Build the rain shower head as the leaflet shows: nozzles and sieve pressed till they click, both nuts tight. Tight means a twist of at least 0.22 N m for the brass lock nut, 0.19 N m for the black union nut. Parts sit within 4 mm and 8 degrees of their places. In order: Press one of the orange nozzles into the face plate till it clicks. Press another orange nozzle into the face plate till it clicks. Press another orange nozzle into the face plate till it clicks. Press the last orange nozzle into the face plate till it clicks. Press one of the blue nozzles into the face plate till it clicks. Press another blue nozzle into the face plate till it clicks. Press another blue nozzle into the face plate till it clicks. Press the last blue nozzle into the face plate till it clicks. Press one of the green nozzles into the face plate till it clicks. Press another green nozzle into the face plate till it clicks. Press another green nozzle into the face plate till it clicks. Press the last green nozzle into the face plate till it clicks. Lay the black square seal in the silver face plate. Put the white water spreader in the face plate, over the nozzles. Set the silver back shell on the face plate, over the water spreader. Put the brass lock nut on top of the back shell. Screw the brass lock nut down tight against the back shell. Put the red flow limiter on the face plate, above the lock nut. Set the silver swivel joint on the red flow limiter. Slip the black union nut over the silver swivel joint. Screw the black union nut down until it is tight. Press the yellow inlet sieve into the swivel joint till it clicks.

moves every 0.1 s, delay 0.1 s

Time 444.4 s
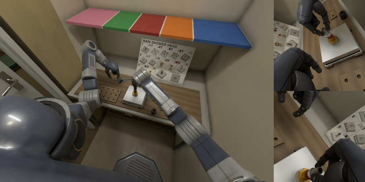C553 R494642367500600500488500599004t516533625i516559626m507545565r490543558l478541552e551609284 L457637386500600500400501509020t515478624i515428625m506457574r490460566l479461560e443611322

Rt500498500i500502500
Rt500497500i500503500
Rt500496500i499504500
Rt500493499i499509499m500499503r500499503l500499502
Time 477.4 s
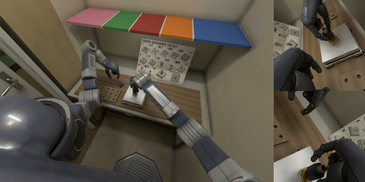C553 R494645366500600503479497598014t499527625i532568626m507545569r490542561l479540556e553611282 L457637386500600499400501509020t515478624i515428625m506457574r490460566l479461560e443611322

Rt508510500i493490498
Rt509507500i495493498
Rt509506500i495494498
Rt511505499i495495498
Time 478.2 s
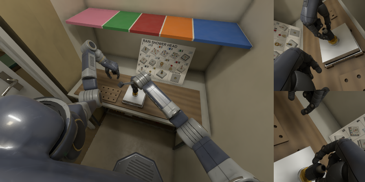C553 R494645366500600503479497598010t503530624i527565626m507545569r490542561l479540556e553611282 L457637386500600499400501509020t515478624i515428625m506457574r490460566l479461560e443611322

Rt512510497i493491497
Rt510511497
Rt505499500i497501500
Rt502496500i499504500
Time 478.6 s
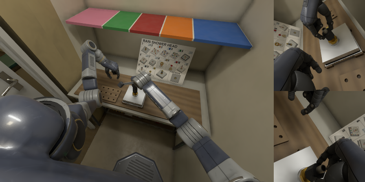C553 R494645366500600503479497598016t515527624i515570626m507545569r490542561l479540556e553611282 L457637386500600499400501509020t515478624i515428625m506457574r490460566l479461560e443611322

Rt500495500
Rt494497500i505502500
Rt486501500i513498500
Rt482507500i518493500
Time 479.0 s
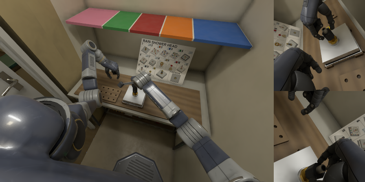C553 R494645366500600503479497598022t515522624i515573626m507545569r490542561l479540556e553611282 L457637386500600500400501509020t515478624i515428625m506457574r490460566l479461560e443611322

Rt484509499i515491499
Rt494510499i506491499
Rt503511500i498491499
Rt508511500i493490498
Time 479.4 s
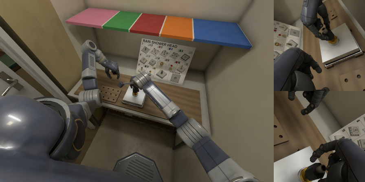C553 R494645366500600503479497598009t496530624i534565625m507545569r490542561l479540556e553611282 L457637386500600499400501509020t515478624i515428625m506457574r490460566l479461560e443611322

Rt510507500
hold
Ri496494498
Rt509507500i495494498
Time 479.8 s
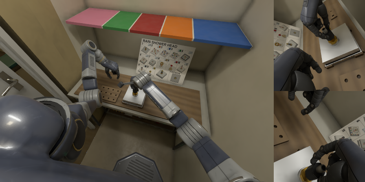C553 R494645366500600503479497598006t499532624i531562625m507545569r490542561l479540556e553611282 L457637386500600500400501509020t515478624i515428625m506457574r490460566l479461560e443611322

Rt509507499
Rt510507499i495494498
Rt510507499i495494498
hold
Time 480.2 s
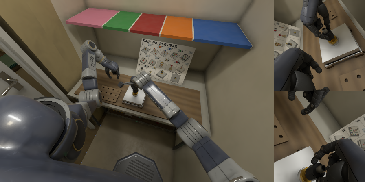C553 R494645366500600503479497598009t501530624i528564626m507545569r490542561l479540556e553611282 L457637386500600500400501509020t515478624i515428625m506457574r490460566l479461560e443611322

Rt509508499i496493498
Rt501501500i499501500
Rt499498499i501503499
Rt498497499i502504499
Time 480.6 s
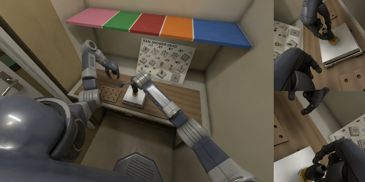C553 R494645366500600503479497598013t504528625i526566626m507545569r490542561l479540556e553611282 L457637386500600500400501509020t515478624i515428625m506457574r490460566l479461560e443611322

Rt497499500i503502500
Rt495501500i504499500
Rt494504500i505496500
Rt495505500i506495500
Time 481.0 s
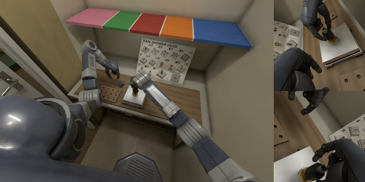C553 R494645366500600503479497598016t500526624i529569626m507545569r490542561l479540556e553611282 L457637386500600499400501509020t515478624i515428625m506457574r490460566l479461560e443611322

Rt498506500i502495500
Rt503508500i498493499
Rt508510499i494491498
Rt509511499i493490498
